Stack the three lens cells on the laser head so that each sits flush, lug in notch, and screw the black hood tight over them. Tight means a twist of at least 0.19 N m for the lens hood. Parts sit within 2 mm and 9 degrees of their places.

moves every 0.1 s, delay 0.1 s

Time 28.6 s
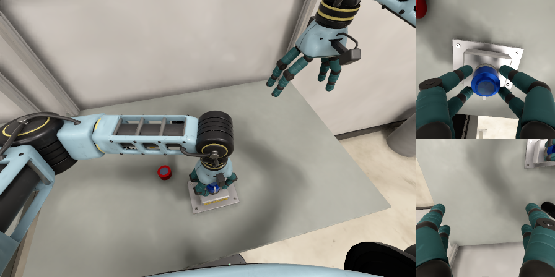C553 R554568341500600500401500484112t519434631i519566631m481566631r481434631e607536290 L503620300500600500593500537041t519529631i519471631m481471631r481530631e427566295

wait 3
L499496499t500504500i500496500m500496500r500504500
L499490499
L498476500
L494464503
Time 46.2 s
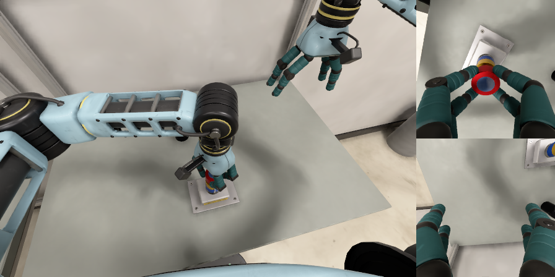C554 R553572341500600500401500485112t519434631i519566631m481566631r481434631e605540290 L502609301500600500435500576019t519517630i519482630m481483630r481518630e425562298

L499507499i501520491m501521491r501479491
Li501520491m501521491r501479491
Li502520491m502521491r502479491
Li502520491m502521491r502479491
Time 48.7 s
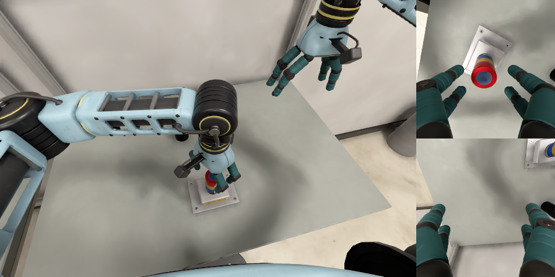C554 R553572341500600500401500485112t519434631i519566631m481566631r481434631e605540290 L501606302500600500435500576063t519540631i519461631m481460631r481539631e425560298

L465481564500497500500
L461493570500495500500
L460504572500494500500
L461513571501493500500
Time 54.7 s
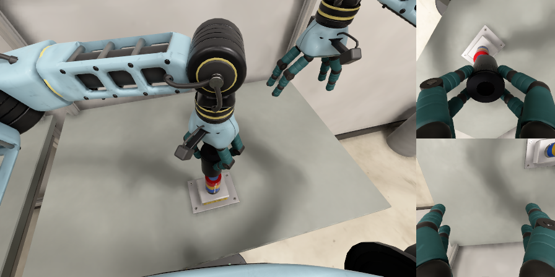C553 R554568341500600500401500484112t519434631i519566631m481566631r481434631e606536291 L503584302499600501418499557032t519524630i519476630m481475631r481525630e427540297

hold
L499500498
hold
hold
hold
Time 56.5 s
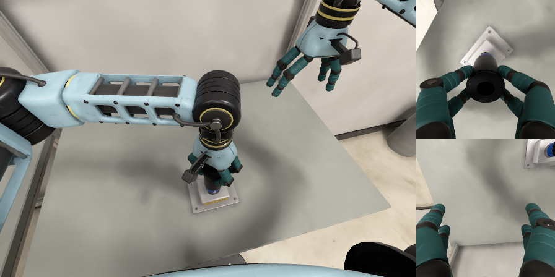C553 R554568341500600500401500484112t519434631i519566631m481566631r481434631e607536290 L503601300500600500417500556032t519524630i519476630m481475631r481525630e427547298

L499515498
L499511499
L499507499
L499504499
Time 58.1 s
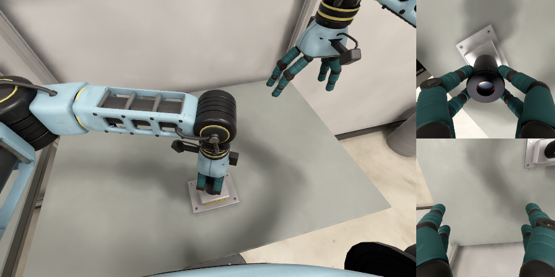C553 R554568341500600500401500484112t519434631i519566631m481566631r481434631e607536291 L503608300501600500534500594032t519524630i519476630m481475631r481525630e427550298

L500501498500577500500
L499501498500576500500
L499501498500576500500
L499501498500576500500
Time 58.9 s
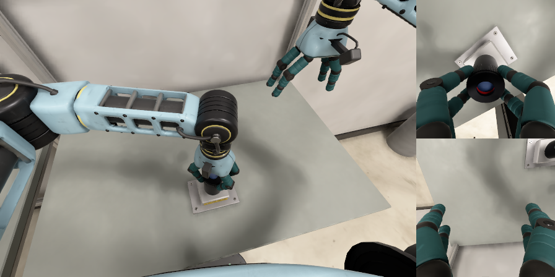C553 R554568341500600500401500484112t519434631i519566631m481566631r481434631e607536290 L503608300499600500586500450032t519524630i519476630m481475631r481525630e427549298

L499501498500577500500
L499501499500577500500
L499501499500576500500
L499501499500576500500
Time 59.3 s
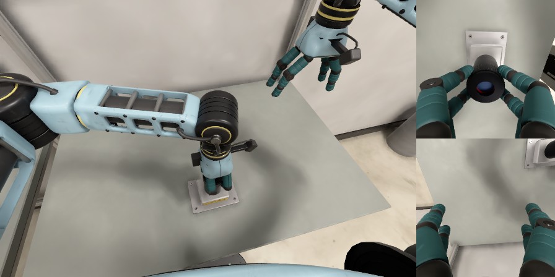C553 R554568341500600500401500484112t519434631i519566631m481566631r481434631e606536290 L503609300499600500516500401032t519524630i519476630m481475631r481525630e427549298

L499501499500576500500
L499501499500575500500
L499501499500566500500
L499501499500554501500t499485496i500524491m500527490r500474490
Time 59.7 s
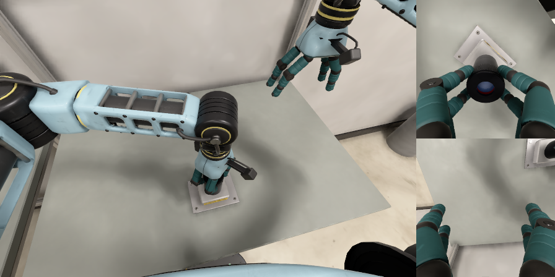C553 R554568341500600500401500484112t519434631i519566631m481566631r481434631e606536291 L503609300500600501435500424032t519524630i519476630m481475631r481525630e427549298

L499501499500534501500t500495499i500509498m500509498r500491498
Lt500501500i500499500m500499500r500501500
L499501499500506500500t500503500i500497500m500497500r500503500
Lt500505500i500495500m500495500r500504500
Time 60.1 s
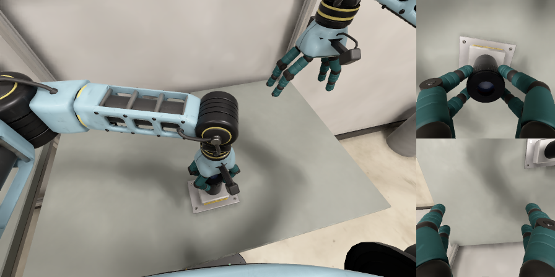C553 R554568341500600500401500484112t519434631i519566631m481566631r481434631e607536291 L503609300499600501407499463035t520525630i519474630m481474631r481527631e428549298

Lt499506500i500494500m500494500r500506500
Lt499506500i500493500
Lt499503500i500496500
Lt500501501
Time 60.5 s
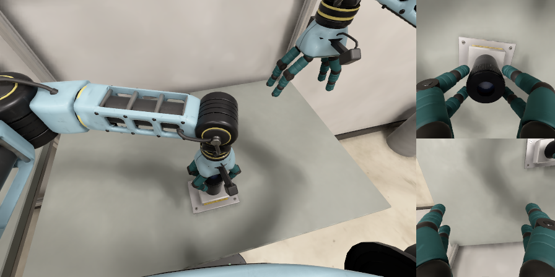C553 R554568341500600500401500484112t519434631i519566631m481566631r481434631e607536290 L503609300499600501407500464049t519532630i519467630m481468631r481532631e427549298

Li500500501
hold
hold
L499500499500483500500
L499500499500464500500
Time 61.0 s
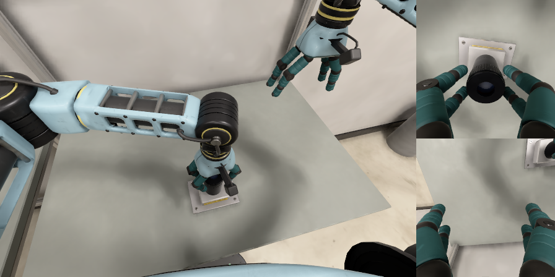C553 R554568341500600500401500484112t519434631i519566631m481566631r481434631e607536290 L503609300499600501407500464050t519533631i519467631m481467631r481533631e427549298

L499500499500444500500
L499499499501432500500
L499499499501426499500
L499499499501424499500
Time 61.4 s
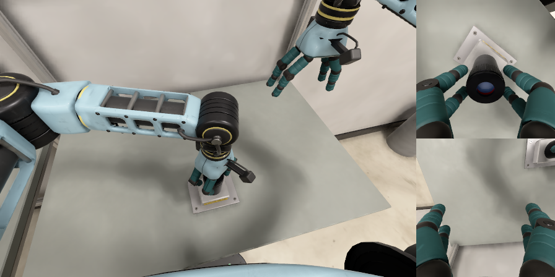C553 R554568341500600500401500484112t519434631i519566631m481566631r481434631e607536290 L503609300499600500446499416050t519533631i519467631m481467631r481533631e428549298

L499500499500423499500
L499500499500423500500e500498501
L499500499500423500500
L499499499501423500500
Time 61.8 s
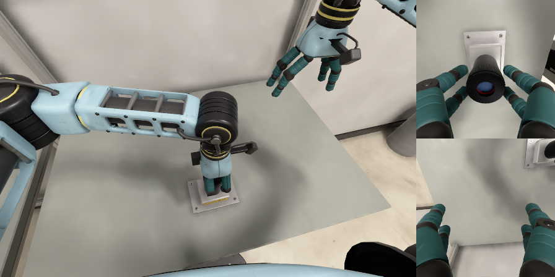C553 R554568341500600500401500484112t519434631i519566631m481566631r481434631e607536290 L503609300499600500531500405050t519533631i519467631m481467631r481533631e427550298

L499499499501423500500
L499499499501423500500
L499500498500423500500
L499500498500423499500
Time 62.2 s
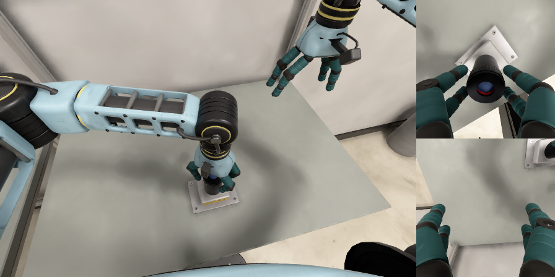C553 R554568341500600500401500484112t519434631i519566631m481566631r481434631e607536290 L503609300499600500594501465050t519533631i519467631m481467631r481533631e427549298

L499500499500423500500
L499499499501423500500
L499499499500422500500
L500499499501422500500
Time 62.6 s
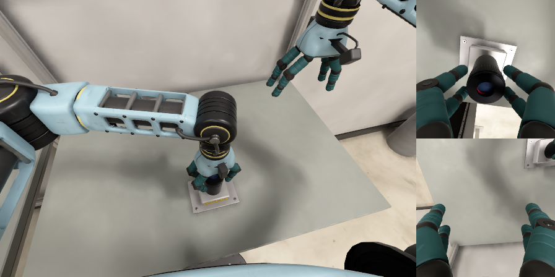C553 R554568341500600500401500484112t519434631i519566631m481566631r481434631e607536290 L503609300500600500586500551050t519533631i519467631m481467631r481533631e427550298

L500500499500423500500
L499500499500424500500
L499500499500431500500
L499500499500441500500t500494500i500506500m500506501r500494501
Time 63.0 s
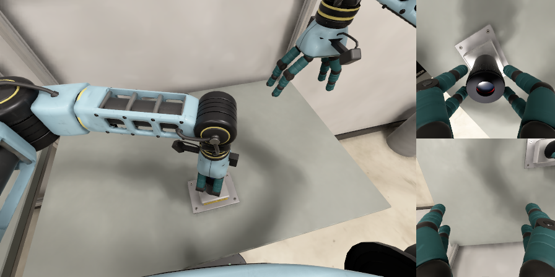C553 R554568341500600500401500484112t519434631i519566631m481566631r481434631e607536290 L503609300500600500515500599050t519533631i519467631m481467631r481533631e427550298

L499500499500461500500t500498500i500504499m500503500r500497500
L499500498500479500500t500490498i500516496m500515497r500485497
Lt500495500i500505500m500505500r500495500
L499499499t500495500i500499500m500504500r500496500
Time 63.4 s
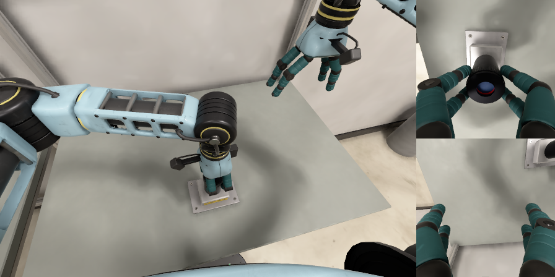C553 R554568341500600500401500484112t519434631i519566631m481566631r481434631e607536290 L503609300500600500471500596037t519527630i519474630m481474630r481527630e427551298

L499499499t500494499i500509498m500509498r500490498
Lt500485495i500524492m500524492r500476492
Lt500478491i500536484m500535484r500466485
L499499498500503500500
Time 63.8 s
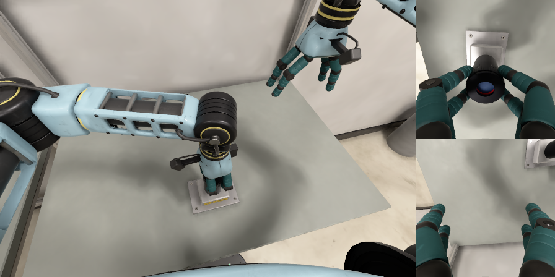C553 R554568341500600500401500484112t519434631i519566631m481566631r481434631e607536290 L503609300500600500470500595034t519525630i519475630m481475631r481525630e427551297

L499499499500518500500
L499499499500535500500m500533485
L499499499500554500500r500467485
L499499499500567500500
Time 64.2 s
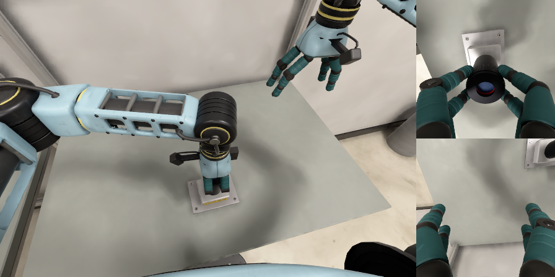C553 R554568341500600500401500484112t519434631i519566631m481566631r481434631e607536290 L503609300500600500493500600033t520524630i519475630m481475630r481525630e427551297

L499499499500574500500
L499499499500577500500
L499499499500577500500
L499499499500577500500
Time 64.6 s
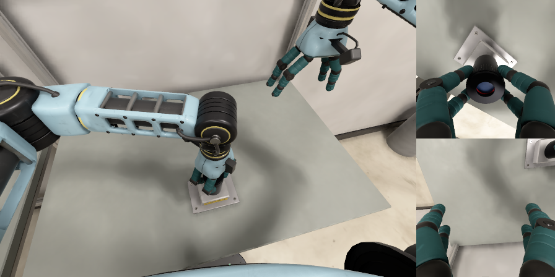C553 R554568341500600500401500484112t519434631i519566631m481566631r481434631e606536290 L503609300500600499570501571033t520524630i519475630m481475630r481525630e427550298

L499499499500577499500
L499499499500577499500
L499499499500577500500
L499499499500577500500
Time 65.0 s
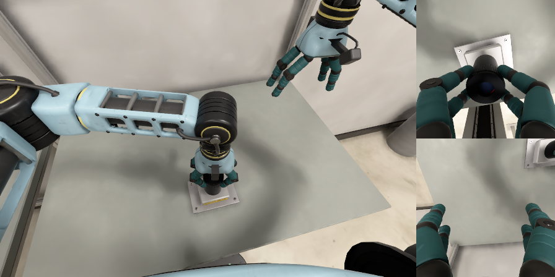C553 R554568341500600500401500484112t519434631i519566631m481566631r481434631e607536290 L503609300500600499600500490033t520524630i519475630m481475630r481525630e427550298

L499499499500578500500
L499499499500578500500
L499499499500577500500
L499499499500577500500
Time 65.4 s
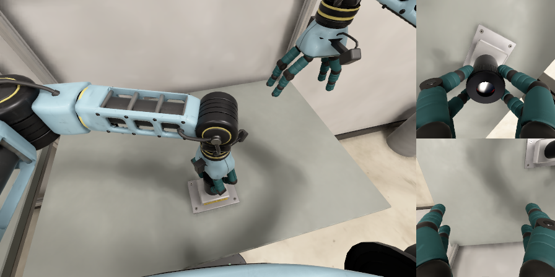C553 R554568341500600500401500484112t519434631i519566631m481566631r481434631e607536290 L503609300499600500545500411033t520524630i519475630m481475630r481525630e428550298

L499499499500577500500
L499499499500577500500
L499499499499577500500
L499499499499576500500
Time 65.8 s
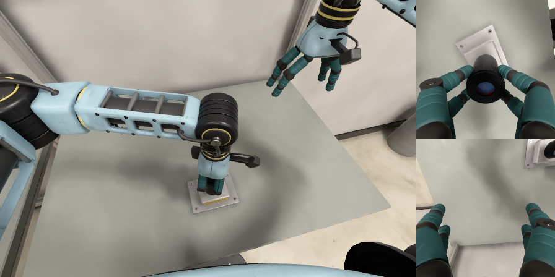C553 R554568341500600500401500484112t519434631i519566631m481566631r481434631e607536290 L503609300499600501459500409033t520524630i519475630m481475630r481525630e427549298

L499499499500570500500
L499499499500560500500t499485495i501526490m501526490r501474490
L499499499500540500500t500495499i500509498m500509498r500491498
Lt500501500i500499500m500499500r500501500
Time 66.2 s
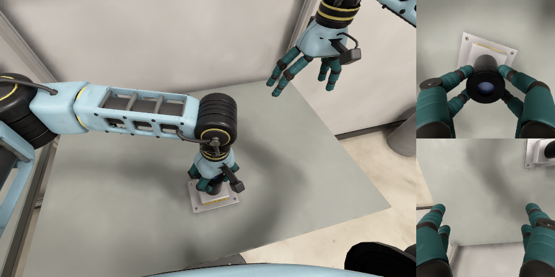C553 R554568341500600500401500484112t519434631i519566631m481566631r481434631e607536290 L503609300500600501411500454033t520524630i519475630m481475630r481525630e427549298

Lt500503500i500497500m500497500r500503500
Lt500504500i500495500m500495500r500504500
Lt499506500i500494500m500494500r500506500
Lt499506500i500494500m500494500
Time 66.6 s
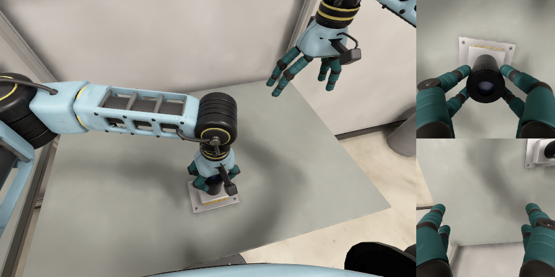C553 R554568341500600500401500484112t519434631i519566631m481566631r481434631e607536290 L503609300500600500407500464041t520528630i519471631m481471631r481529631e427549298

Lt499504500i500497500m500496500
Lt499501501
hold
Lt500500501
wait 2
L499500498500483500500
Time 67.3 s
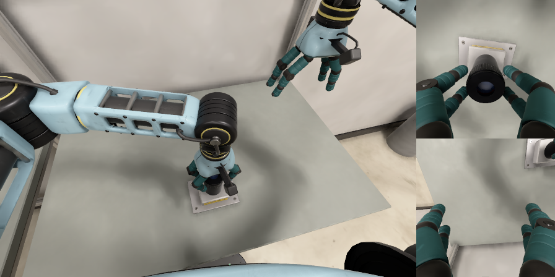C553 R554568341500600500401500484112t519434631i519566631m481566631r481434631e607536290 L503609300500600500407500464050t519533631i519467631m481467631r481533631e427549298

L499500498500464500500
L499500498500444500500
L500499499501433500500
L500499499501426500500
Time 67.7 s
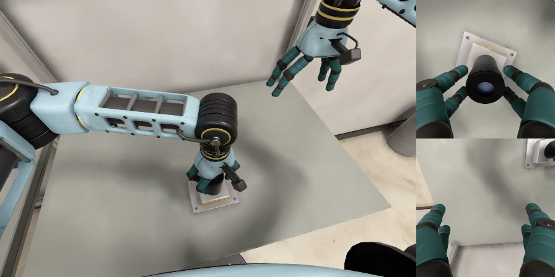C553 R554568341500600500401500484112t519434631i519566631m481566631r481434631e607536290 L503609300499600500423500436050t519533631i519467631m481467631r481533631e427549298

L499499499501424500500e501497501
L499500499500423499500
L499500499500423499500
L499500499500423499500
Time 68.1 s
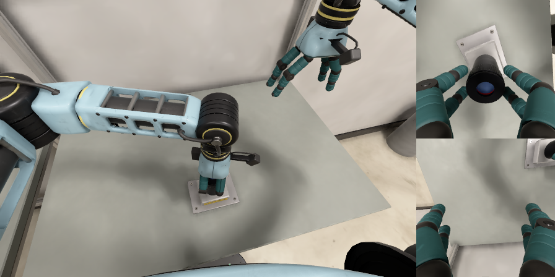C553 R554568341500600500401500484112t519434631i519566631m481566631r481434631e607536290 L503609300499600500498500400050t519533631i519467631m481467631r481533631e428549298

L499499499500423500500
L499499499500423500500
L499499499500423500500
L499500499501423500500
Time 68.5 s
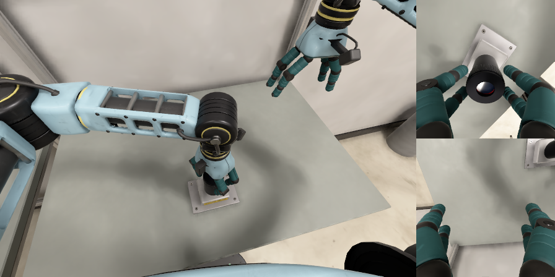C553 R554568341500600500401500484112t519434631i519566631m481566631r481434631e607536290 L503610300500600499583500445050t519533631i519467631m481467631r481533631e427550298

L499500499501423500500
L499500499500423500500
L499499499500423500500
L499499499500423500500
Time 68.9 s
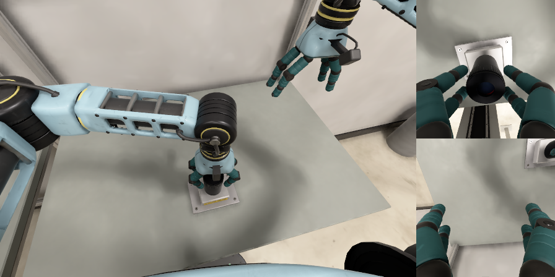C553 R554568341500600500401500484112t519434631i519566631m481566631r481434631e607536290 L503610300500600500595500530050t519533631i519467631m481467631r481533631e427551298

L499499499500423500500
L499500498500422500500
L499500498500424500500
L499500499500430500500
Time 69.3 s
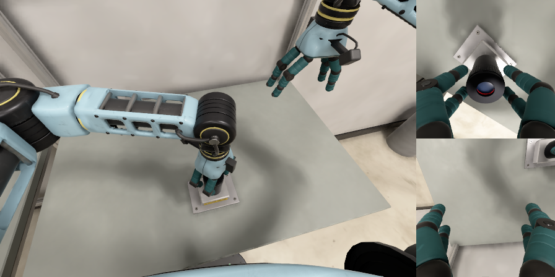C553 R554568341500600500401500484112t519434631i519566631m481566631r481434631e607536290 L503609300500600500546500589050t519533631i519467631m481467631r481533631e427551297

L499499499500441500500t500494500i500505501m500505501r500494501
L499499499500461500500t500498499i500503500m500503500r500497500
L499499499500480500500t500490498i500515498m500515498r500485498
Lt500495500i500505500m500505500r500495500
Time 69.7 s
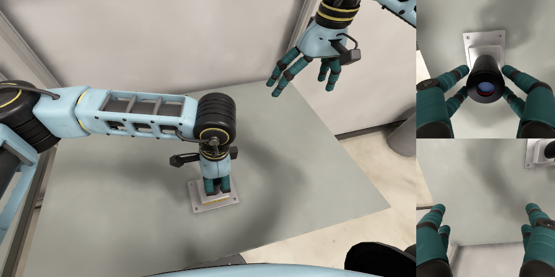C553 R554568341500600500401500484112t519434631i519566631m481566631r481434631e607536290 L503609300500600500476500597044t519530631i519470631m481469631r481530631e427552297

Li500504500m500504500r500499500
Lt500496499i500509498m500509498r500491498
Lt500487496i500523493m500523493r500477493
Lt500478492i500534485m500534485r500465485
L499500499500503500500t500479492i500534485m500534485r500465484
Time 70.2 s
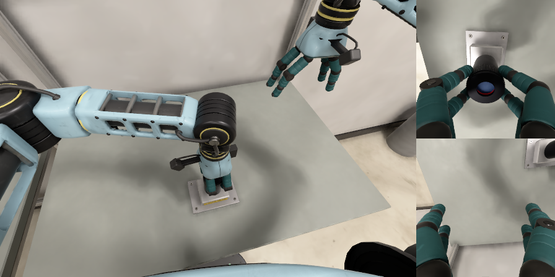C553 R554568341500600500401500484112t519434631i519566631m481566631r481434631e607536290 L503609300500600500471500596033t519525630i519475631m481475631r481525631e427552297

L499500499500517500500
L499500499500535500500
L499500499500554500500i500534484
L499500499501567500500
